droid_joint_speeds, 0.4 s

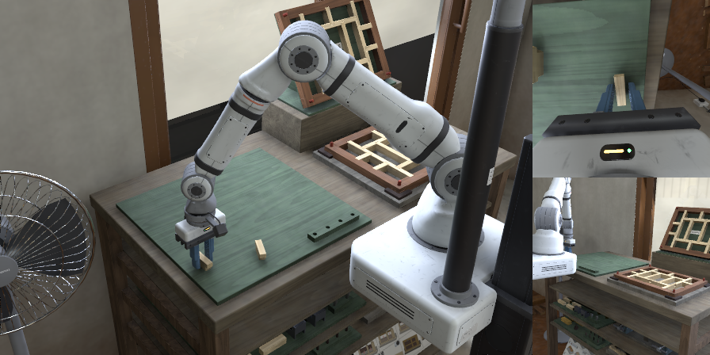R joints -47 47 102 -4 29 49, 478 395 29, 0 0 -100, -3 100 0, 26. Torso joints 588. Camera -490 996 996, 65 -53 -54, -63 -78 1

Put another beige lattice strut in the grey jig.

[0.00, 0.00, 0.01, -0.01, -0.01, 0.01, 1.00, 0.000]
